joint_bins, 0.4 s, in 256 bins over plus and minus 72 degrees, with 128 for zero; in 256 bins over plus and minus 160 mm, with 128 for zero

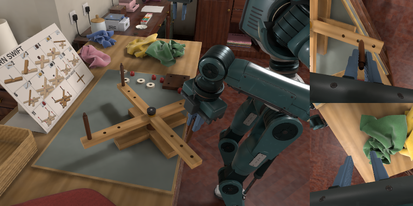R joints 88 67 -79 110 92 -98 147, 421 -320 250, 0 0 -100, 97 -24 0, 34. L joints 122 114 -117 131 -92 88 -114, 279 406 197, 15 -16 -97, -70 68 -22, 13. Torso joints 479. Base. Camera 272 927 645, 17 -79 -59, -98 -21 0

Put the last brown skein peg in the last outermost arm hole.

128 128 128 128 128 128 128 78 126 137 130 123 126 129 114 0 128 128 128 128
